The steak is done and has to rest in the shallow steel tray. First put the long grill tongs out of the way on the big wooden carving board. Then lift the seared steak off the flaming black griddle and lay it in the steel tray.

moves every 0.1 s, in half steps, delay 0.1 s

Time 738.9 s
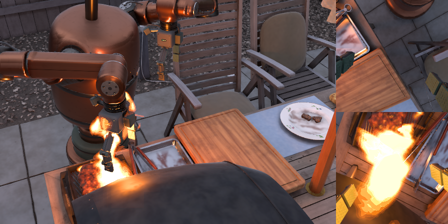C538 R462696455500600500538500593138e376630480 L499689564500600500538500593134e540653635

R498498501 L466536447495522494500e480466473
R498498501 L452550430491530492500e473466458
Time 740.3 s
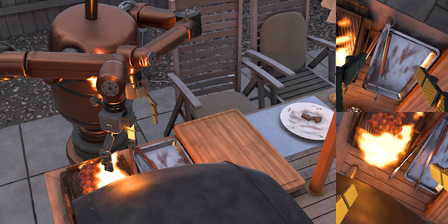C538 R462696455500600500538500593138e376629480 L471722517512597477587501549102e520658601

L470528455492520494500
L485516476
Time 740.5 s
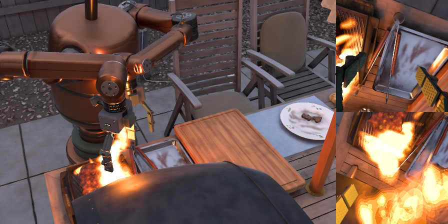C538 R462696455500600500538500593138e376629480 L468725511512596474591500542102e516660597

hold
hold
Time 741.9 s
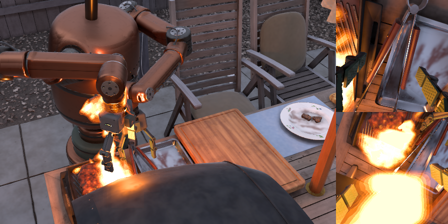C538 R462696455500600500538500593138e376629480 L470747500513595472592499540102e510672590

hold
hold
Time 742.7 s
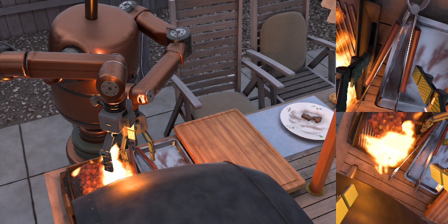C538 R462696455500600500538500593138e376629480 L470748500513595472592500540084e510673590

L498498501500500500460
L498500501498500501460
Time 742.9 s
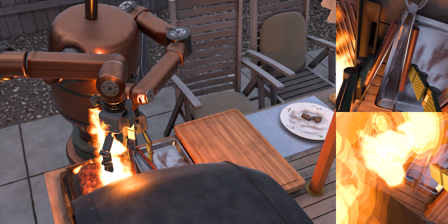C538 R462696455500600500538500593138e376629480 L470748500513595472592499540069e510673590

L498500501498500501490
L498500501498500501490
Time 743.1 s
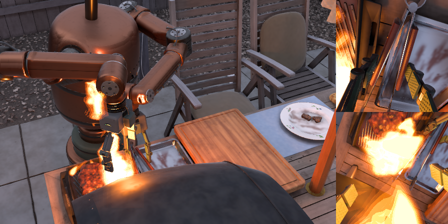C538 R462696455500600500538500593138e376629480 L470748500513595472592500540054e510673590

L500500500500500500490
L501500502500500500490
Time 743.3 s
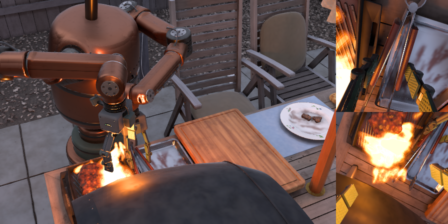C538 R462696455500600500538500593138e376629480 L470748500513595471592500540055e510673590

L500500500500500500490
L498500501500500500490
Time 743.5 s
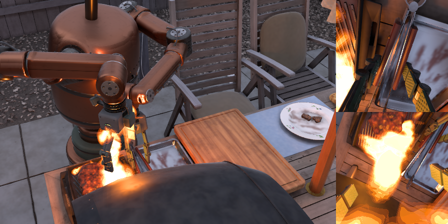C538 R462696455500600500538500593138e376629480 L470748500513595472592500540049e510673590

L501500502500500500490
L498500501500500500490
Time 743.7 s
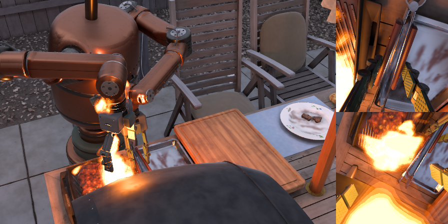C538 R462696455500600500538500593138e376629480 L470748500513595472592500540040e510673590

L498500501500500500490
L501500502501500502490
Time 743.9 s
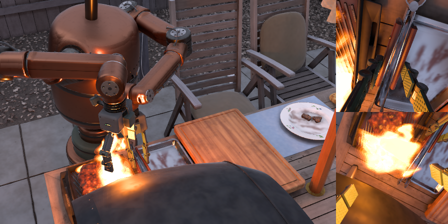C538 R462696455500600500538500593138e376629480 L470748500513595472592500540038e510673590

L500500500501500502490
L501498502500500500490
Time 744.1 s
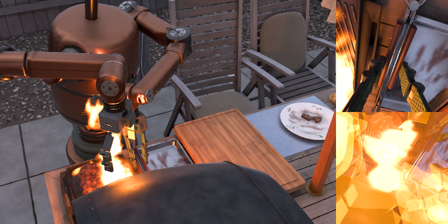C538 R462696455500600500538500593138e376629480 L470748500513595472592500540032e510673590

L500498500500500500490
L498498501500500500490
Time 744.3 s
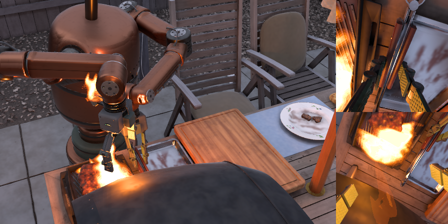C538 R462696455500600500538500593138e376629480 L470748500513595472592500540029e510673590

L498498501500500500490
L498498501498500501490
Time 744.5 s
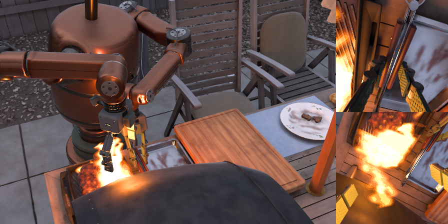C538 R462696455500600500538500593138e376629480 L470748500513595472592500540029e510673590

hold
hold
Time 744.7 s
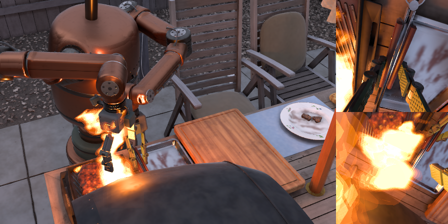C538 R462696455500600500538500593138e376629480 L470748500512595472592500540029e510673590

hold
hold
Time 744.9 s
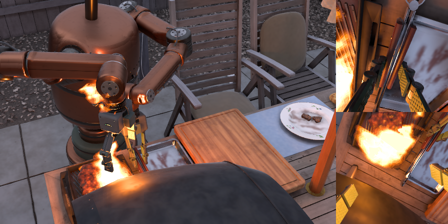C538 R462696455500600500538500593138e376629480 L470748500512595472592500540029e510673590

L501498502
hold
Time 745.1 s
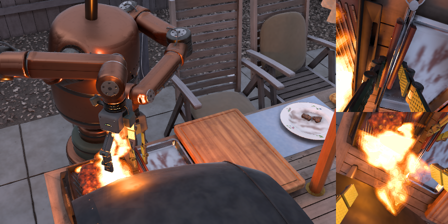C538 R462696455500600500538500593138e376629480 L470748500512595472592500540029e510673590

hold
L500476503
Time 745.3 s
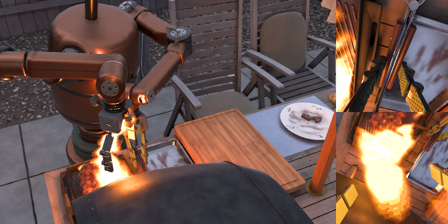C538 R462696455500600500538500593138e376629480 L470748500512595472592500540029e510673590

L503452503
L507426505
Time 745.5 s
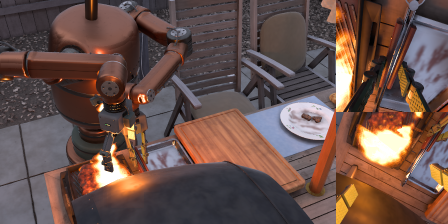C538 R462696455500600500538500593138e376629480 L470747500512595472592500540029e510673590

L516412507
L523420509
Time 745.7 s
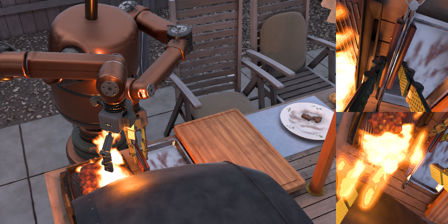C538 R462696455500600500538500593138e376629480 L471739500512595472592500540029e511668591

L528436508
L521462506
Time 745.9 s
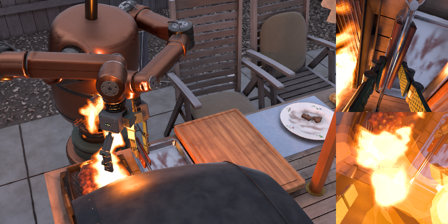C538 R462696455500600500538500593138e376629480 L473735501512595472592500540029e512667592

hold
L504492502
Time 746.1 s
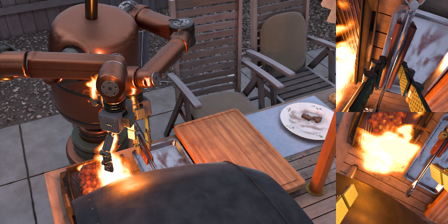C538 R462696455500600500538500593138e376629480 L474732501512595472592500540029e513665593

hold
hold
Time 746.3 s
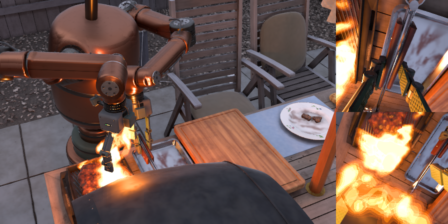C538 R462696455500600500538500593138e376630480 L475732501512595472592500540029e513664593

L528494508
R497500503500502500500 L558492517
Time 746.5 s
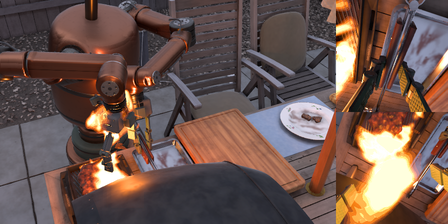C538 R462696455500600500538500593138e376629480 L475732501512595472592500540029e513664593

R488510510501508502500 L600488526500500500500
R475522520504518505500 L627486530
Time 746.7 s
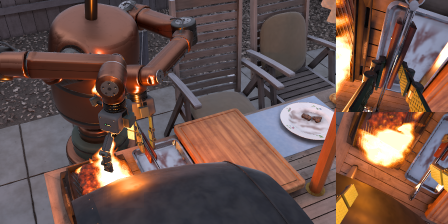C538 R462696455500600500538500592138e376629480 L479731503512595472592500540029e515664595

R459538532506530508500 L640484534503500500500e565510566
R445550538509538511500 L644484536
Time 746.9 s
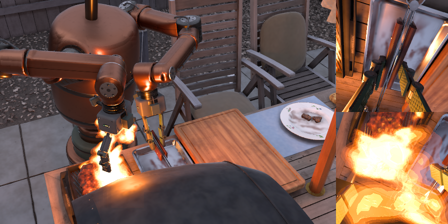C538 R460698457499600501543499590138e375628481 L490730505512595472592501540029e520664600

R438558541512544511500 L648488540
R436560543512546511500 L652492542
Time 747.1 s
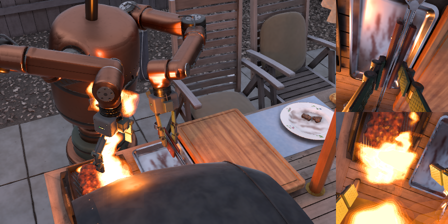C538 R455702459496600504553499585138e374625484 L501729508511595473592500540029e525666605

R436562545512546511500 L652494545
R436564548512546511500e485478526 L649496545502498499500
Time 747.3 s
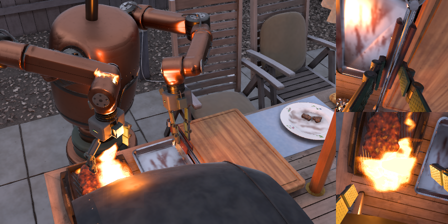C538 R450707463494600508563498578138e373622488 L513728511511596473592500540029e530666611

R436564548512546511500e481488518 L649500545
R435562547512546511500e480492517 L642508543
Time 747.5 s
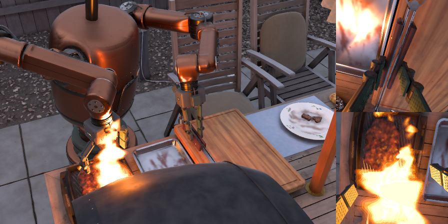C538 R445712466492599512573497569138e372620490 L525728515511596473592500540029e534667617

R436560545512546511500e478500511 L619530536
R441558544510544512500e479502509 L589552525
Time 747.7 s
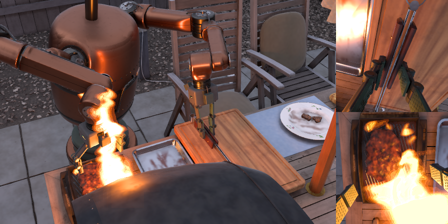C538 R440717470491598516581497559138e370619492 L537729518512596474592500540029e536668621

R450550537509536511500 L554562515
R459540529506528508500 L526556507
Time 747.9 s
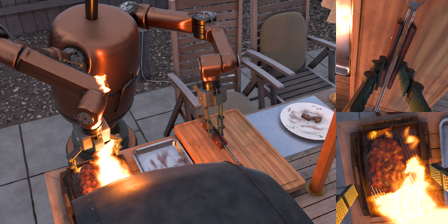C538 R435722473490597520588499548138e368619492 L544734520512596474591500540029e538670624

R474524519 L509536505500500500500
R485510510503508503500 L503518503
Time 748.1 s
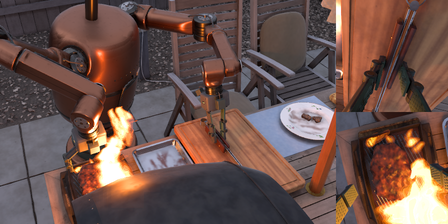C538 R432725476490597523591500541138e367619493 L546738520512596474591500540029e538673625

R494502505
hold
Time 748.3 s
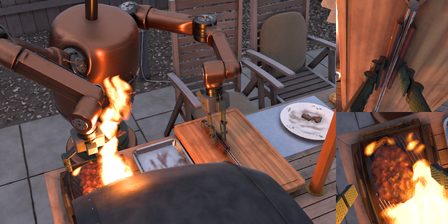C538 R431726476490597523592500540138e367618494 L546740521512596474591500540029e539675625

R498500501500500500500
hold
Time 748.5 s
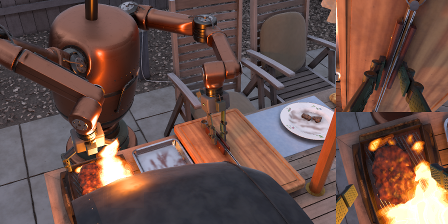C538 R431726476490597524592500540138e367619494 L546740521511596474591500540029e539675625

hold
hold
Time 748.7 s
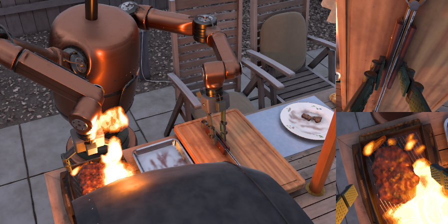C538 R431726476490597524592500539138e367618494 L546740521511596474591500540029e539675625

R499524498 L500500500500500500540
R499552496 L500502500500500500540
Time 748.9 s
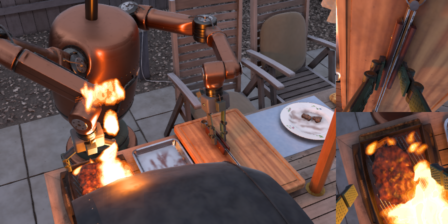C538 R431726476490597524592500540138e367618494 L546740521511596474591500540029e539675625

R501586494 L500502500500500500540
R502604493 L500502500500500500540
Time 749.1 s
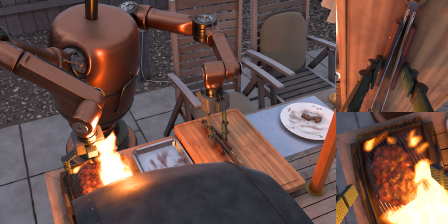C538 R431731476490597524592500540138e368619492 L546740521511596474591500540045e538675625

R503598495 L500500500500500500540
R504580499 L498498501500500500540
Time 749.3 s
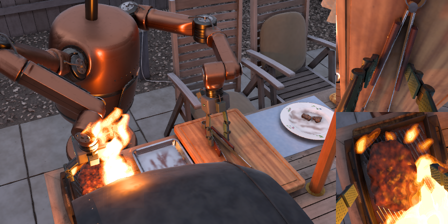C538 R431739475489596524592500540138e370622488 L546741520511596474591500540061e538675625

R506560501 L498498501500500500537
R506546501
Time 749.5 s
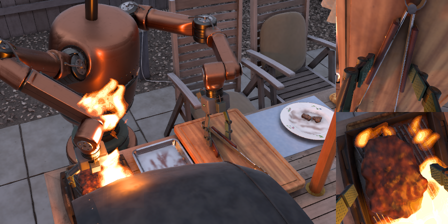C538 R432746475489596524592500540138e372626484 L546741520511596474591500540076e538675624

R504532502
R503516500
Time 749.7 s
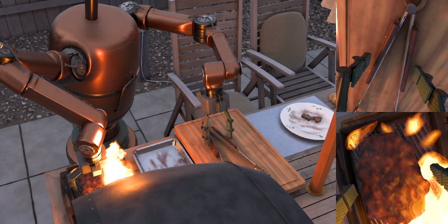C538 R432749475489596524592500540138e373628482 L546740520511596474591500540091e538675624

hold
hold
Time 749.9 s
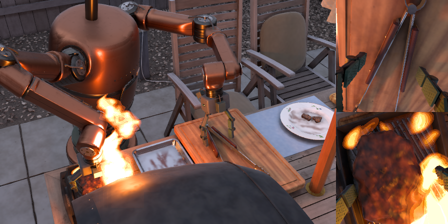C538 R432751475490597524592500540138e374629481 L546741520511596474591500540102e538675624

hold
hold
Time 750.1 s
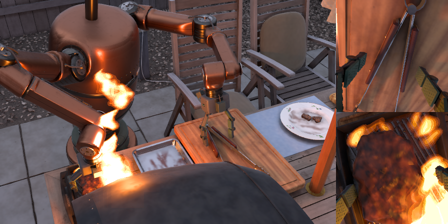C538 R432751475490597524592500540138e374629481 L546740521511596474591500540102e538675624

R500500500500500500460 L501476502
R500500500500500500460 L504450502
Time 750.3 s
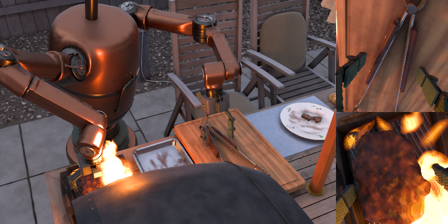C538 R432751475490597524592500540138e374629481 L546741521511596474591500540102e538675625

R500498500500500500460 L507418505
R498498501500500500460 L508400516
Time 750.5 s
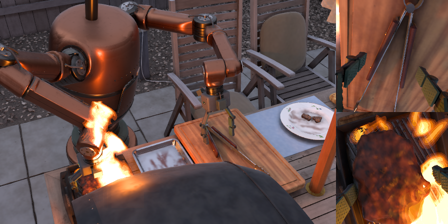C538 R432751475490597524592500540130e374629481 L546736521511596474591500540102e538674625

R498498501500500500460 L511392535
R500498503500500500465 L516392557
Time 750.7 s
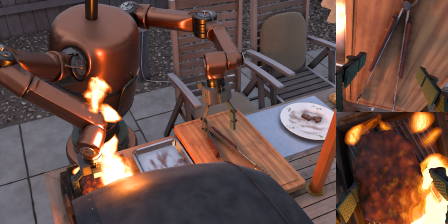C538 R432751475490597524592500540114e374629481 L547728522511596474591500540102e538670625

L522402573
L527416579500500500500
